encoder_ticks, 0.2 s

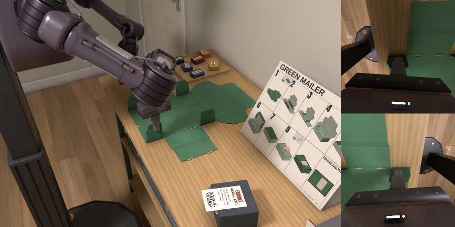R joints 53 36 -90 101 -71 -33 53, 351 -112 65, 0 1 -100, -99 -10 0, 0. L joints 52 41 -91 104 -70 -33 51, 344 137 66, -1 -1 -100, 100 -9 -1, 0. Torso joints 928. Base. Camera 67 -1075 860, 27 76 -59, 92 -38 -6
2646,2459,1021,3198,1242,1668,2652,0,2643,2513,1017,3229,1257,1677,2633,0,928,0,0,2048

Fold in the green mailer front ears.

2625,2429,1030,3170,1272,1666,2683,0,2631,2482,1011,3203,1297,1676,2669,0,929,0,0,2048
